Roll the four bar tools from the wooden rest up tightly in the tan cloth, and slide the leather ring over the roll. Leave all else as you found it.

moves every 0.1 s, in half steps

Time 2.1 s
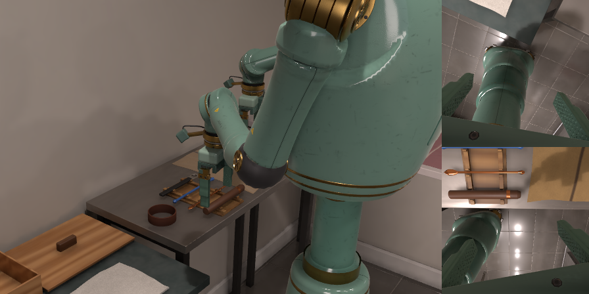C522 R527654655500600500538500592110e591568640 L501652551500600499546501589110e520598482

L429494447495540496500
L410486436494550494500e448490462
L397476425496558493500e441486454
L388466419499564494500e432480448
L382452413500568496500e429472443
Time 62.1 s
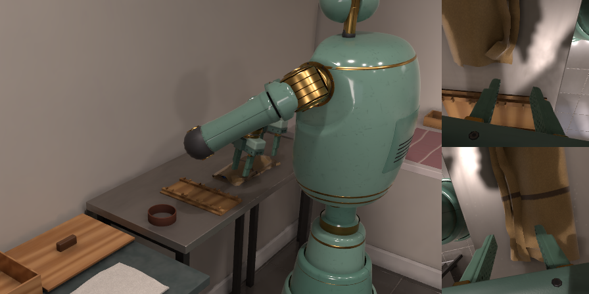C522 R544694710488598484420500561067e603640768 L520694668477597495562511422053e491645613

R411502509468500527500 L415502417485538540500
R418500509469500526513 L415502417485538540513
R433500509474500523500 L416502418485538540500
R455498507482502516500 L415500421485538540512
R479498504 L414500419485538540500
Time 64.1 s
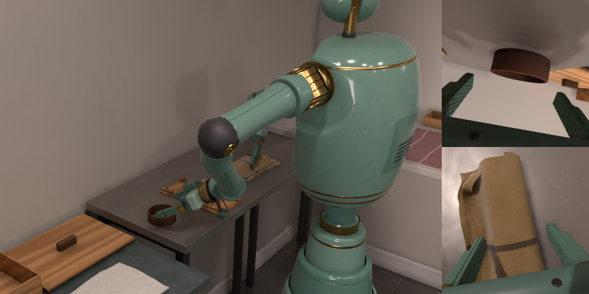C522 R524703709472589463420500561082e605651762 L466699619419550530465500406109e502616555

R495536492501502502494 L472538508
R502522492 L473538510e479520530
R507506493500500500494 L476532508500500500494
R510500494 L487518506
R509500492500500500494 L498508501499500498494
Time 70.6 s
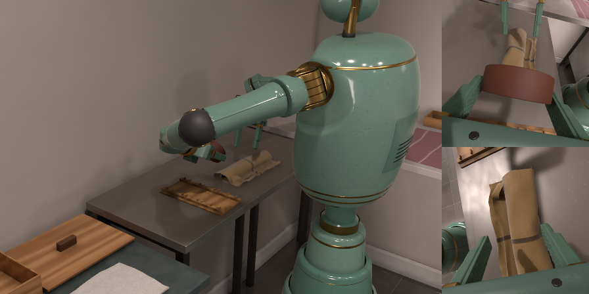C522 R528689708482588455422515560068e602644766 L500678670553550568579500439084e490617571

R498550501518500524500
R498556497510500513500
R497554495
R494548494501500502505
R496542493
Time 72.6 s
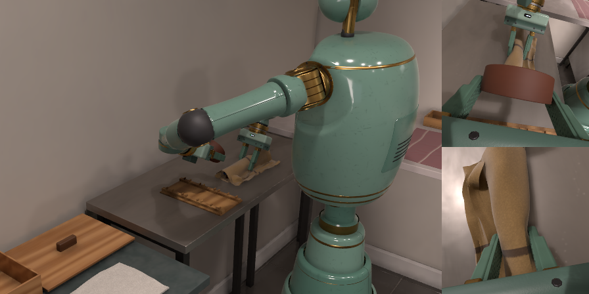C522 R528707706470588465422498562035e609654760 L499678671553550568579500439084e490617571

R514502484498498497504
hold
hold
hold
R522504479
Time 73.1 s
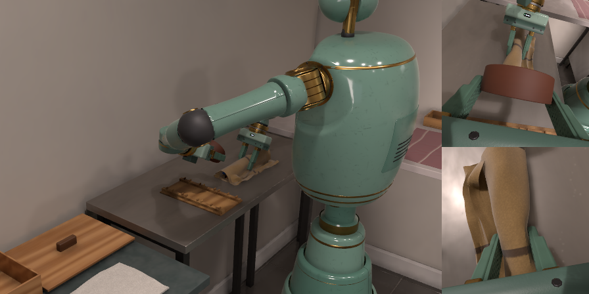C522 R527707707469588466422497563035e609654760 L499678671553550568579500439084e490617571

hold
hold
hold
hold
hold
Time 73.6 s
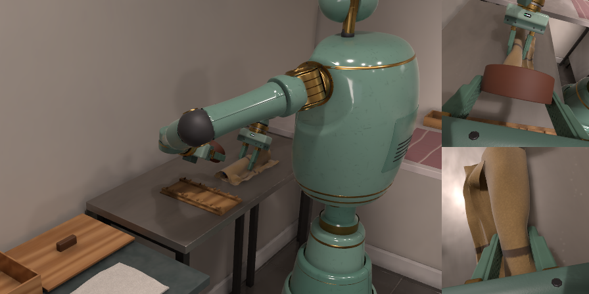C522 R528707707468588465422497563035e609654760 L499678671553550568579500439084e490617571

hold
hold
hold
hold
hold
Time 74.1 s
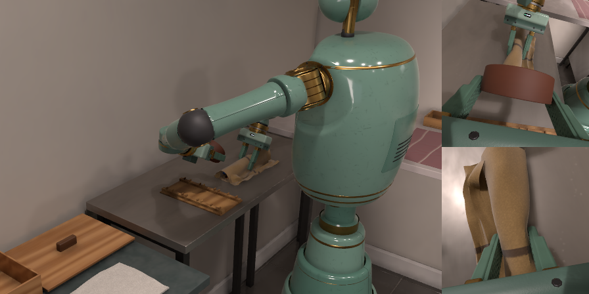C522 R528707707469588465422497563035e609654760 L499678671553550568579500439084e490617571

hold
hold
hold
hold
hold
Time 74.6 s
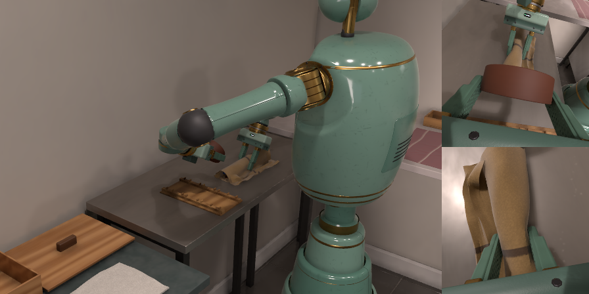C522 R527707707469588465422497563035e609654760 L499678671553550568579500439084e490617571

hold
hold
hold
hold
hold
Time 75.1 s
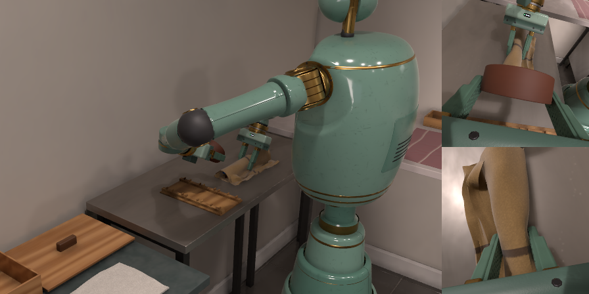C522 R527707707469589466422497563035e609654760 L499678671553550568579500439084e490617571

hold
hold
hold
hold
hold
hold
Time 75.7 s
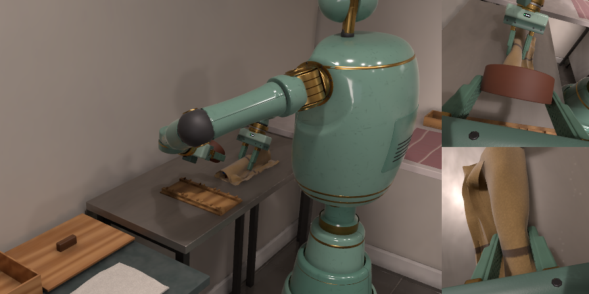C522 R527707707469588466422497563035e609654760 L499678671553550568579500439084e490617571

hold
hold
R514500484
R505498490
R507488489
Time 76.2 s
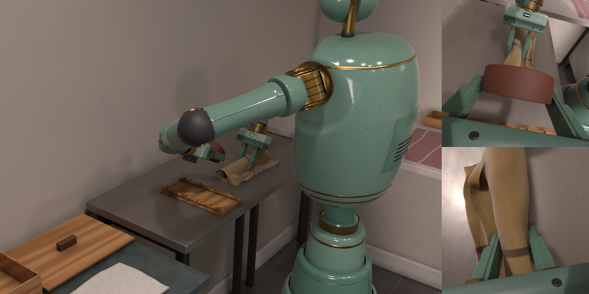C522 R527707707470589464422499562033e608654760 L499678671553550568579500439084e490617571

R506480494499498498504
R505476497
R498474501500500500504
R498474501
R498476501500500500504
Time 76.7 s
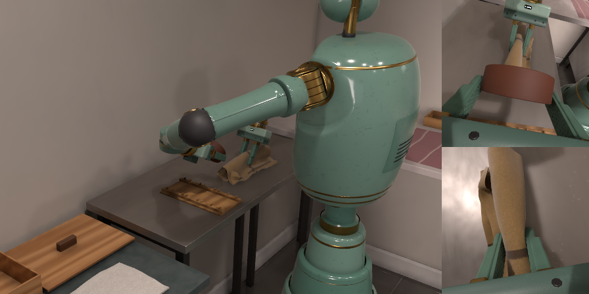C522 R528701706471589463421500561027e607651762 L500678670553550568579500439084e490617571

R500484500
hold
hold
hold
hold
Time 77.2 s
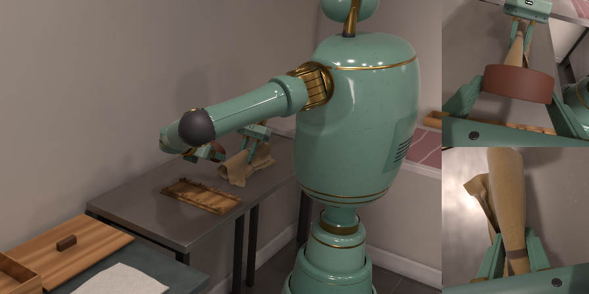C522 R527699706471589463421500561027e606650762 L500678670553550568579500439084e490617571

R502484499492500491500
R502472499484500482500
R500460500480498475500
R498458501479498473500
R498456504479500473500
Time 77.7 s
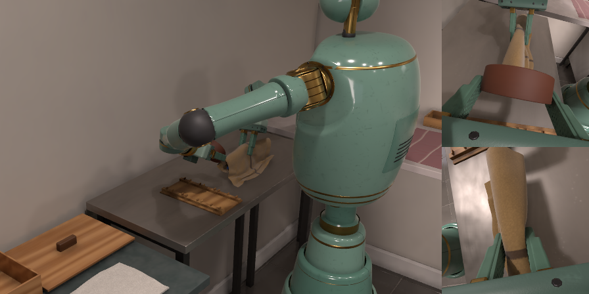C522 R528693706485587452422520560026e601645764 L500678670553550568579500439084e490617571

R501456502479500473500
R501452502479500473500
R501452502478500472500
R500454500478500472500
R502454499480500472500
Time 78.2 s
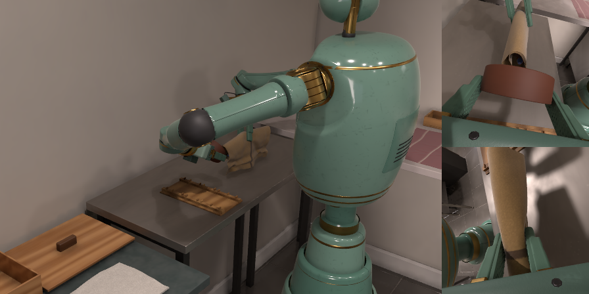C522 R528681706506577436431550553026e593638765 L500678670553550568579500439084e490617571

R502456499480500472500
R502456499479500473500
R500456500480500475500
R498460501482498478500
R498476501490498487500
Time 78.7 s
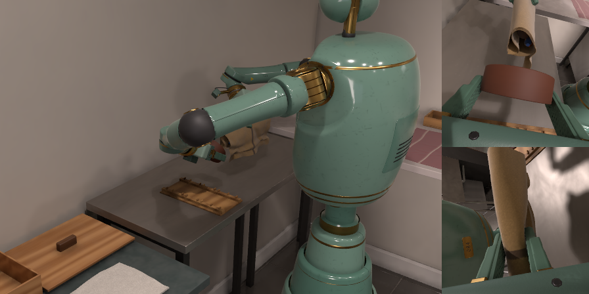C522 R527670707522561424445573542026e586632763 L500678670553550568579500439084e490617571

R500490500
hold
hold
hold
hold
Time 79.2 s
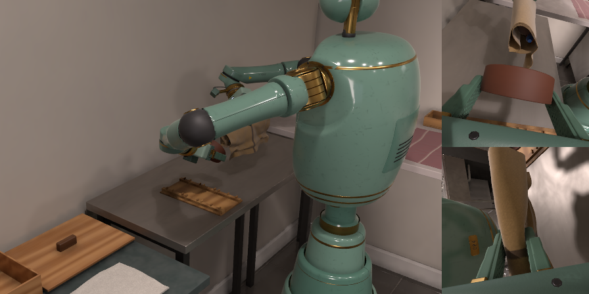C522 R527669707524559423447574541026e586632763 L500678670553550568579500439084e490617571

hold
hold
hold
hold
hold
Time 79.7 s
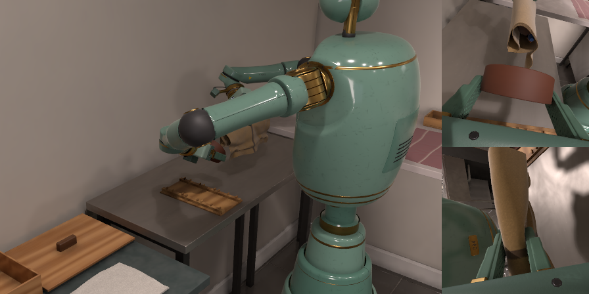C522 R527669707524559423447574541026e586632763 L500678670553550568579500439084e490617571

hold
hold
hold
hold
hold
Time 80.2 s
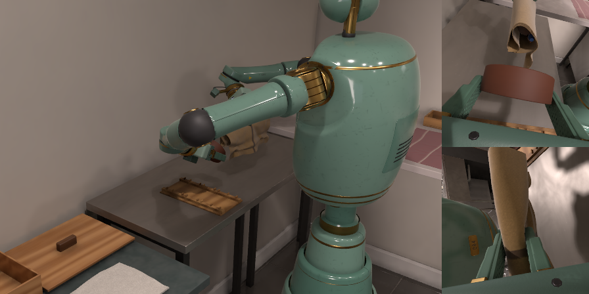C522 R527669707524559423447574541026e586632763 L500678670553550568579500439084e490617571

hold
hold
L503502501
L508520505
L514540508e502532511
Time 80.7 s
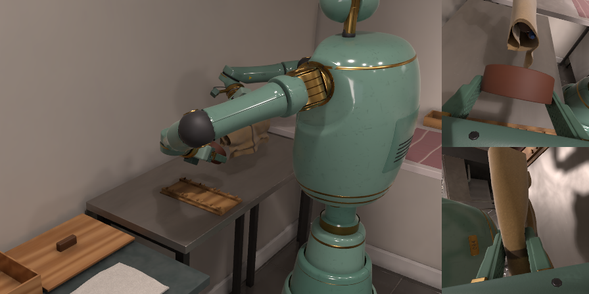C522 R527669707524560423446574541026e586632763 L501681671553550568579500439084e490618572

L520552513e506548513
L524552520e508552516
L528536530502498499500e504542521
L528516534e499526522
L525492532
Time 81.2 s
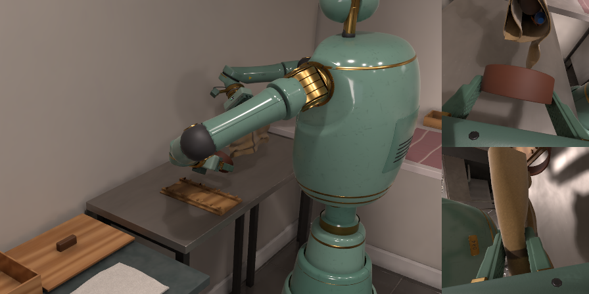C522 R527669707524559423447574541026e586632763 L507690678553549569579500439084e490629577

L520474525499500503500
L510460513498500504500
L503452505497500502500
L498448501
L499450503495502503500
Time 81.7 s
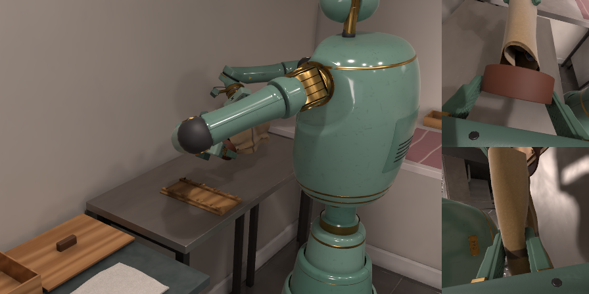C522 R527669707524559423447574541026e586632763 L509679681552552568579500439084e489624577

L503462505486502511500
L508478509474500519500
L513488513465500527500
L512492516461500532500e468444565
L513494520466500528500e470450573
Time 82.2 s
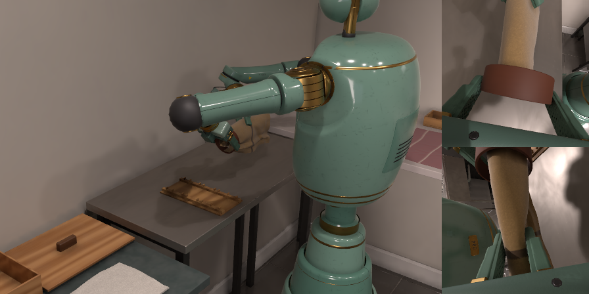C522 R527669707524559423447574541026e586632763 L511675684539577550579500439084e483613585

L517494527475500520500
L523494533486500511500
L528494537493498504500
L532496539495498503500
L532494539495500503500
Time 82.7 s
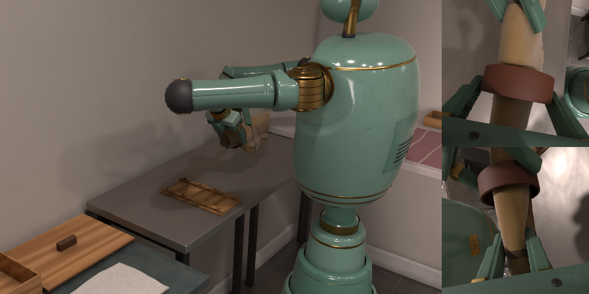C522 R527669707524560423447574541026e586632763 L517674693532585541579500439084e479608602

L531494538
L525496532498500504500
L514498519
hold
L502500499
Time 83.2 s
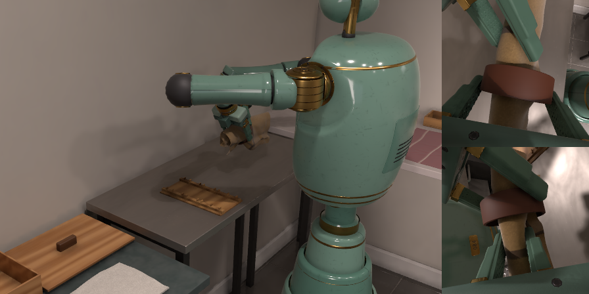C522 R527669707524559423446574541026e586632763 L521673699530587540579500439084e479607612

hold
hold
hold
hold
hold
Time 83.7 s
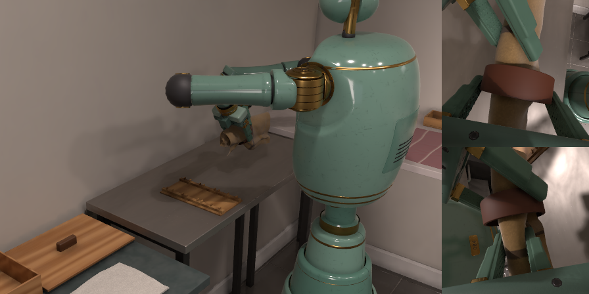C522 R527669707524559423447574541026e586632763 L521673699530586540579500439084e479607612

hold
hold
R500518500502500503500 L501516502
R500538500504500507500 L501536502499500498500
R500552500508502509500 L500550500
R501558502509502511500 L497554499
